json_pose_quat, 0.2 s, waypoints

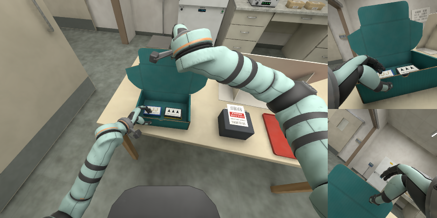R 574 -34 1118, 60 13 -79, 80 -10 59, 57, tips 13 5 105, 17 74 105, 3 74 105. L 456 65 859, 26 -62 -74, -96 -8 -27, 36, tips 13 -16 105, 18 -64 105, 3 -65 105. Base. Head 0 45. Camera 153 0 1332, 59 0 -81, 0 -100 0
{"right": {"position": [0.574, -0.034, 1.118], "rotation": [0.168, 0.689, 0.648, 0.277], "gripper": 0.057, "thumb": [0.013, 0.005, 0.105], "index": [0.017, 0.074, 0.105], "middle": [0.003, 0.074, 0.105]}, "left": {"position": [0.456, 0.065, 0.859], "rotation": [0.132, 0.654, -0.665, 0.336], "gripper": 0.036, "thumb": [0.013, -0.016, 0.105], "index": [0.018, -0.064, 0.105], "middle": [0.003, -0.065, 0.105]}, "base": [0.000, 0.000, 0.000], "head": [-0.001, 0.781]}

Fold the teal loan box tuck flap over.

{"right": {"position": [0.575, -0.034, 1.118], "rotation": [0.167, 0.688, 0.651, 0.274], "thumb": [0.013, 0.004, 0.105], "index": [0.017, 0.074, 0.106]}, "left": {"position": [0.454, 0.053, 0.843], "rotation": [0.133, 0.657, -0.662, 0.335], "gripper": 0.034, "thumb": [0.013, -0.017, 0.105], "index": [0.018, -0.062, 0.105], "middle": [0.003, -0.062, 0.105]}}
